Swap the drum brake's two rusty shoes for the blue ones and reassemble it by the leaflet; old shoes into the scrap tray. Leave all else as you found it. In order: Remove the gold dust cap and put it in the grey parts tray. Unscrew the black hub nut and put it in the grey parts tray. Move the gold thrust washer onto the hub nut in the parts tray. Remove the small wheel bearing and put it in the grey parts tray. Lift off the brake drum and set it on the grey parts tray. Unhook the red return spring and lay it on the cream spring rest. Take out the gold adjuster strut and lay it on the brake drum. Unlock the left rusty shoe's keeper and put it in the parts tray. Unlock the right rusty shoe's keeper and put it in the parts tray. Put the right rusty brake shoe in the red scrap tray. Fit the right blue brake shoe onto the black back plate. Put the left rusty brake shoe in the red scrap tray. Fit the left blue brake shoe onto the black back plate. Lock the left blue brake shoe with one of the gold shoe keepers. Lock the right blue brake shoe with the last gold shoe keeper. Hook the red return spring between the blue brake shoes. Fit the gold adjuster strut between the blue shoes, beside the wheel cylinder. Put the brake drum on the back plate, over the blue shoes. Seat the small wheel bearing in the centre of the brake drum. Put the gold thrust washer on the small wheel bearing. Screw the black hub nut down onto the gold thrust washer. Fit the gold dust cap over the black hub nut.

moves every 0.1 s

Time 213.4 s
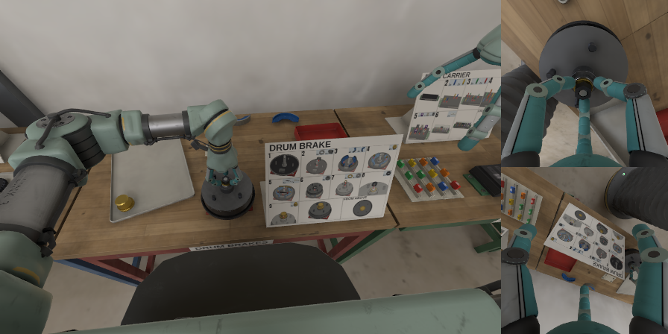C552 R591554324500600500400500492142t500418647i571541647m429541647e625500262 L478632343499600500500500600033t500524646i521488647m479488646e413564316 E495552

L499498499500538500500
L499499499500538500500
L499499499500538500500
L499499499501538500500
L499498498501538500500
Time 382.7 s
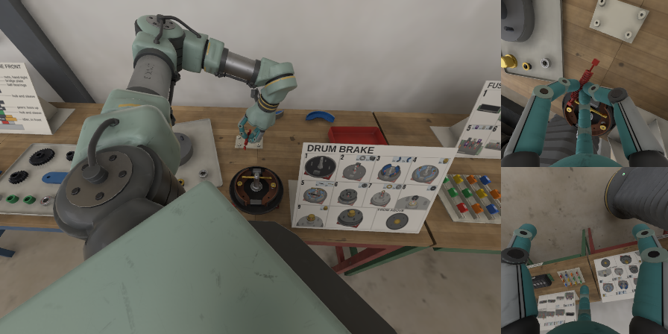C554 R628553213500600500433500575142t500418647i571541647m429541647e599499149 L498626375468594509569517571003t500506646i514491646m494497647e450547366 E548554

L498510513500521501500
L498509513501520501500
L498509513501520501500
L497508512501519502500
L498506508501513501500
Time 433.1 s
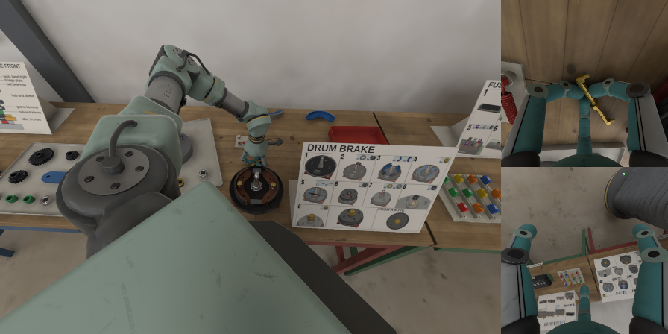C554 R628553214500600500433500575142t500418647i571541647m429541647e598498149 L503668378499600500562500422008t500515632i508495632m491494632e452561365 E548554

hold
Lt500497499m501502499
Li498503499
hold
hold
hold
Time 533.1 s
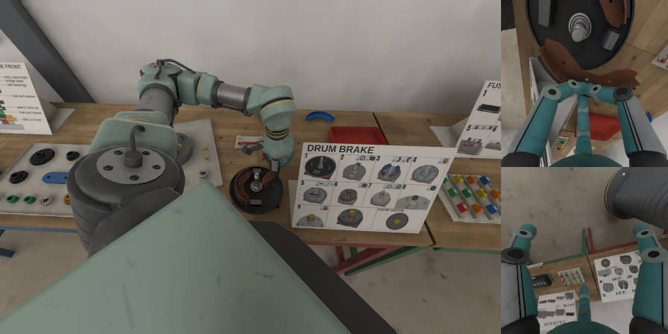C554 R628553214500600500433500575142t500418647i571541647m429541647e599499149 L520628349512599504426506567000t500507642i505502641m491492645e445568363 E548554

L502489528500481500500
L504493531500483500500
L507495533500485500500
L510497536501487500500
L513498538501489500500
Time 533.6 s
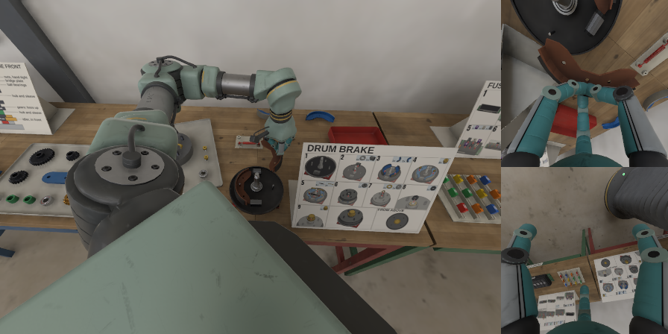C554 R628553214500600500433500575142t500418647i571541647m429541647e599499149 L523626363510599506412506546000t500507642i505502641m491492645e446567363 E548554

L516499540501490500500
L518499540500491500500
L522499538500492500500
L524500536501493500500
L524501531501495500500i474510477
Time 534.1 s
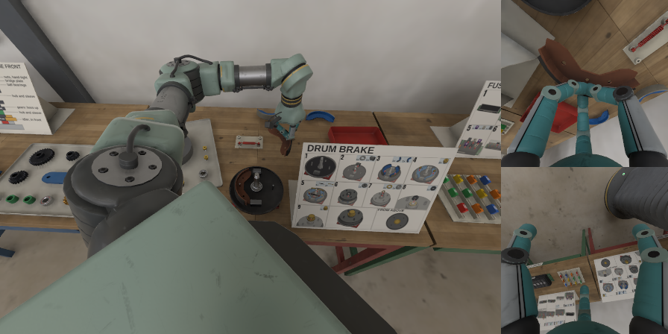C554 R628553213500600500433500575142t500418647i571541647m429541647e599499149 L532627381509599507406506535000t500507642i505502641m491492645e456568364 E548554

L522502526501496500500
L518501519
L513500512
L507499506
hold
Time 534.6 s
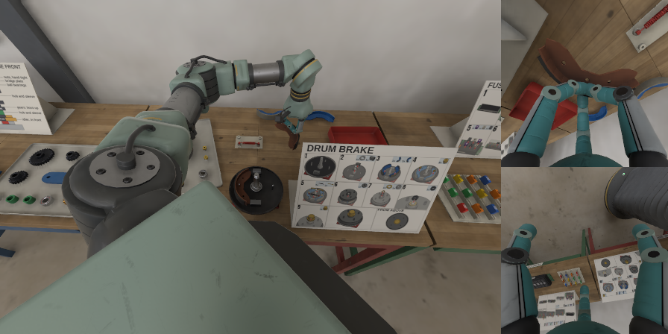C554 R628553213500600500433500575142t500418647i571541647m429541647e598499149 L539628388509599508406506532000t500507642i505502641m491492645e465568365 E548554

hold
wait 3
L497498500 B500500498
L495498500 B500500497
L493498500500499500500 B501500496
L491498500 B501500495
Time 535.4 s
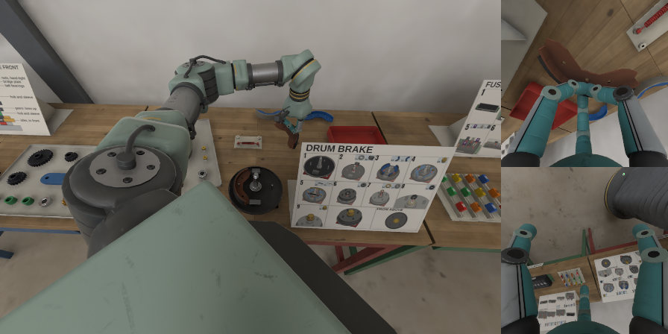C554 R628553213500600500433500575142t500418647i571541647m429541647e598499149 L538628388509599508405506532000t500507642i505502641m491492645e464568365 E548554

L490498501500498500500 B501500493
L488498502500498500500 B501499492
L487498501500498500500 B501499491
L485498501500498500500 B501500490
L484498501500497500500 B501500489
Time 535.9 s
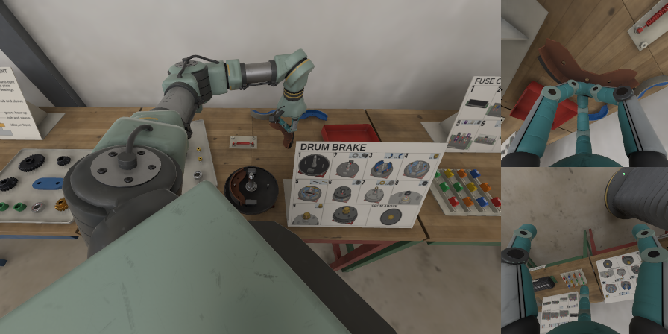C554 R628554213500600500433500575142t500418647i571541647m429541647e598499149 L533628389509599509405506530000t500507642i505502641m491492645e460568365 E548554

L481498503500497500500 B501499488
L480498503500497500500 B501499487
L479498502500497500500 B502500486
L478498501500496500500 B502500485
L476499502500496500500 B502499484
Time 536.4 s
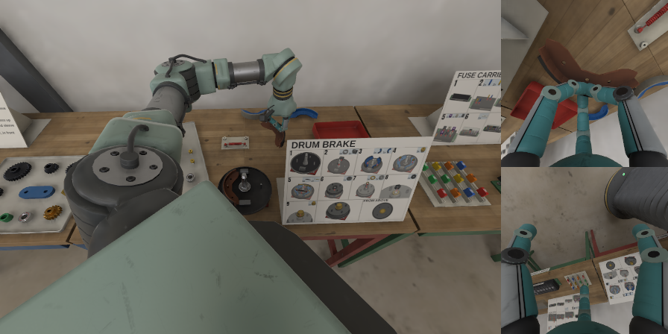C554 R628553213500600500433500575142t500418647i571541647m429541647e599499149 L525628390508599509403506525000t500507642i505502641m491492645e452567364 E548554

L474498503500496500500 B502499483
L473497502500496500500 B502499482
L472498502500496500500 B502499481
L470499500500495500500 B502499480
L469498500500495500500 B502500480
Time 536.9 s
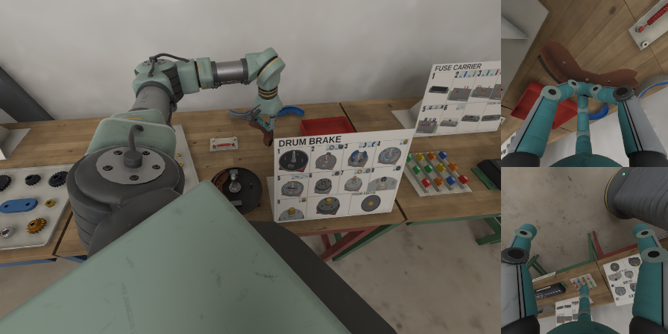C554 R628553213500600500433500575142t500418647i571541647m429541647e599499149 L513628392508599510402506518000t500507642i505502641m491492645e442566362 E548554

L468498500500495500500 B502500479
L467498501500495500500 B503499478
L466498500499495500500 B503499477
L466498499499495500500 B503499477
L466498498500495500500 B502499477
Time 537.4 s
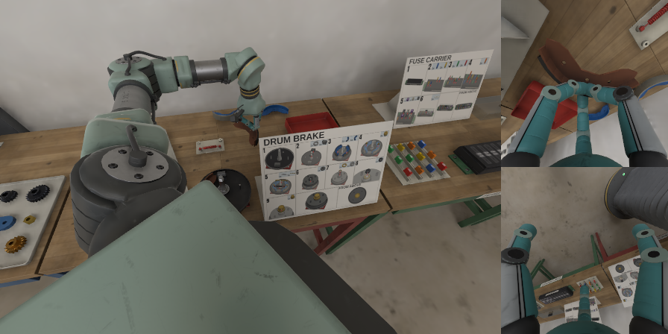C554 R628553214500600500433500575142t500418647i571541647m429541647e599499149 L499628392507599510401506511000t500507642i505502641m491492645e430563359 E548554

L465498497500494500500 B502499476
L463498497500494500500 B503499476
L463498496500494500500 B503499475
L463498496500494500500 B503499475
L463498495500494500500 B503499475
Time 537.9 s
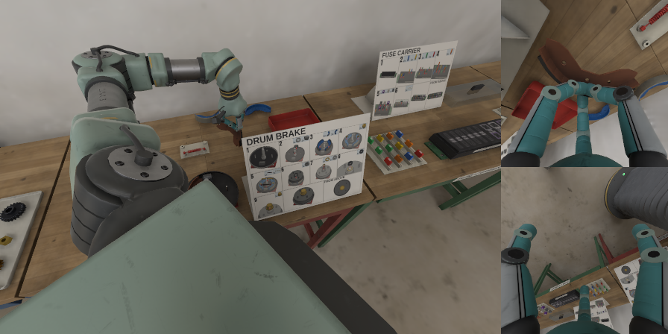C554 R628553214500600500433500575142t500418647i571541647m429541647e599499149 L483628391507599510400506502000t500507642i505502641m491491645e418557353 E548554

L462498494500494500500 B503499475
L462498493500494501500 B503499474
L462497492500494500500 B503499474
L462498492500494500500 B503499474
L462498491500494500500 B503499475
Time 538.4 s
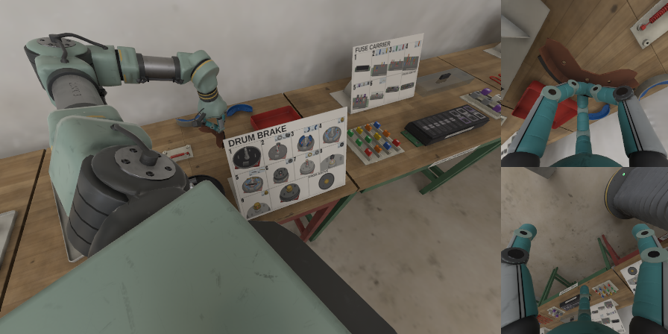C554 R628553214500600500433500575142t500418647i571541647m429541647e599499149 L467628389505599511400506492000t500507642i505502641m491491645e407548346 E548554

L463498491500494500500e481484483 B503499475
L463498490500494500500 B502499475
L464498489500494500500 B502499474
L464497488500494500500 B503499475
L465497488499494500500 B503499475
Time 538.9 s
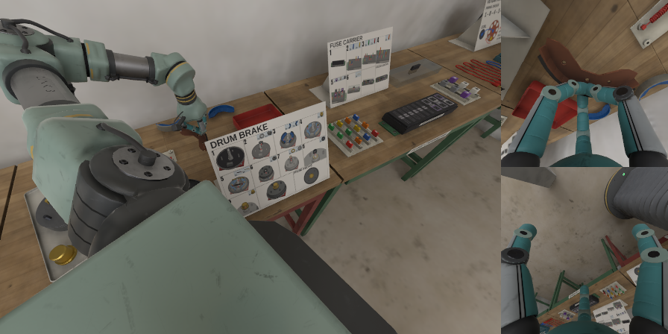C554 R628553214500600500433500575142t500418647i571541647m429541647e599499149 L451628385504599512402506483000t500507642i505502641m491491645e398539338 E548554

L466498488499494500500 B503499476
L466498487500494501500 B503499476
L467498487500495500500 B503499477
L468498487500495500500 B502499477
L469498486500495500500 B502499478
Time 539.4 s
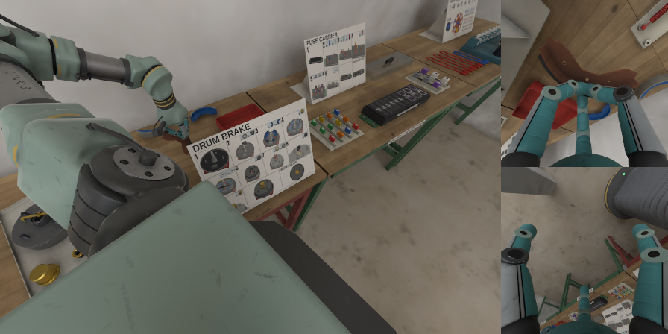C554 R628553214500600500433500575142t500418647i571541647m429541647e599499148 L437628381503599511403506476000t500507642i505502641m491491645e393532330 E548554

L470498486500495500500 B502499479
L471498486500495500500m530522471 B503499479
L473498487500495500500 B502499480
L474498487500495501500 B502499481
L475498486500495500500 B502500481
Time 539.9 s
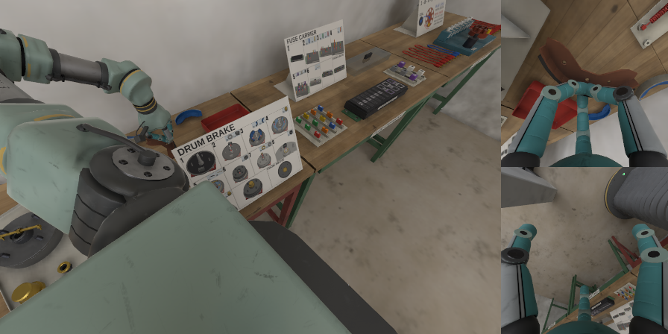C554 R629553214500600500433500575142t500418647i571541647m429541647e599499150 L423628375502599512406506467000t500507642i505502641m492491645e389527322 E548554

L476498486500496500500 B502500482
L477498487500496500500 B502499483
L479498488500496500500 B502499484
L481497488500496500500 B502500485
L482498489500497500500 B502500486
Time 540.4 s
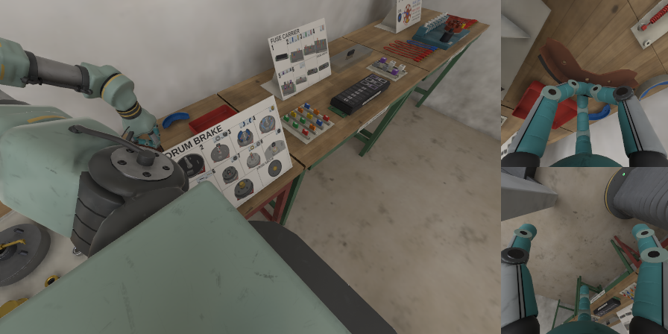C554 R629553214500600500433500575142t500418647i571541647m429541647e599499150 L414628370502599512408506461000t500507642i505502641m492491645e386524315 E548554

L483498490500497500500 B501499487
L484498490500497500500 B501499489
L486497490 B501500490
L487498490500498500500e496500490 B501500490
L489499492500498500500 B501499491
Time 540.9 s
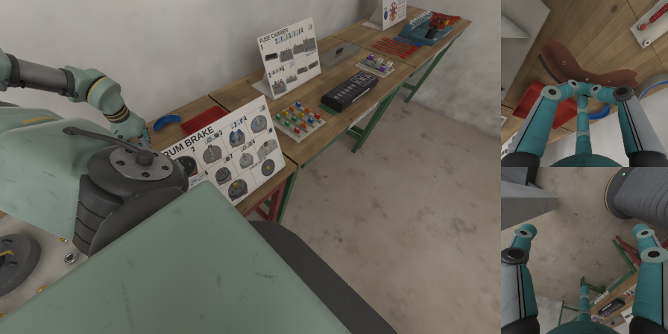C554 R629553214500600500433500575142t500418647i571541647m429541647e599499149 L407627366501599512409506458000t500507642i505502641m492491645e385523311 E548554

L490499493 B501499493
L493498494500498500500 B501500494
L494497495 B501500495
L495498496 B500500496
L496498496
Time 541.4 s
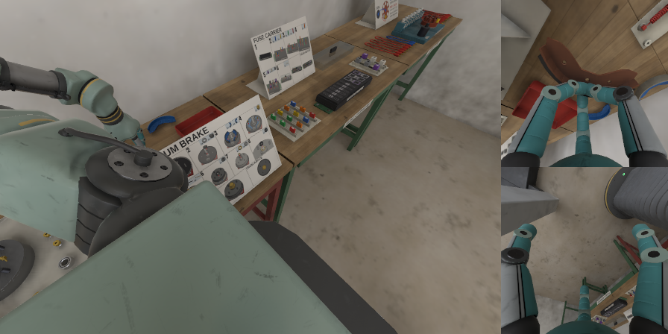C554 R629553214500600500433500575142t500418647i571541647m429541647e599498150 L404627364501599512411506456000t500507642i505502641m492491645e383522308 E548554

L497498497
hold
hold
hold
L500498499
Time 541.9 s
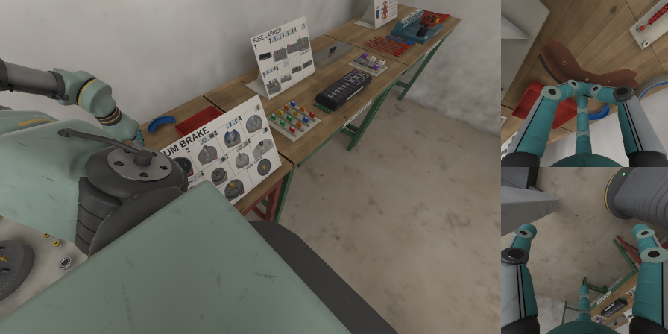C554 R629553214500600500433500575142t500418647i571541647m429541647e600498150 L403627364501599512411506456000t500507642i505502641m492491645e383522307 E548554

B503501500
B512502500
B523505500
B534507500
B544509500
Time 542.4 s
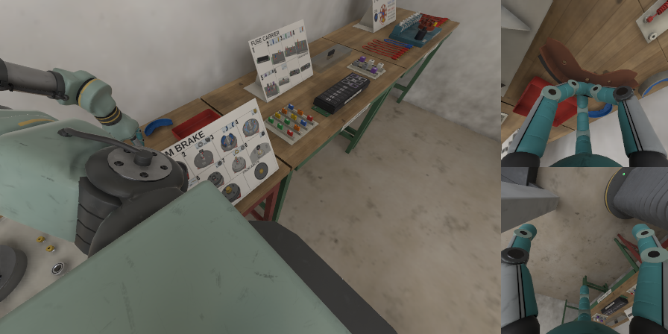C554 R629553214500600501433500575142t500418647i571541647m429541647e601499153 L404627365502599513411507456000t500507642i505502641m492491645e385522310 E548554

B551510500
B555512500
B555512500
B553511501
B549510501
